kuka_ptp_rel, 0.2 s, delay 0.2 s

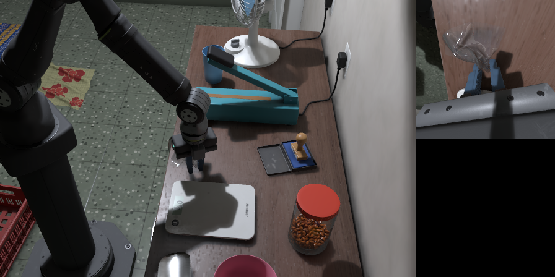R joints -35 41 94 0 45 56, 444 292 832, 0 0 -100, 37 93 0, 18. Camera 1104 -221 1759, -55 46 -70, 64 77 0

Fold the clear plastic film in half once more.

GRIP(12.2)
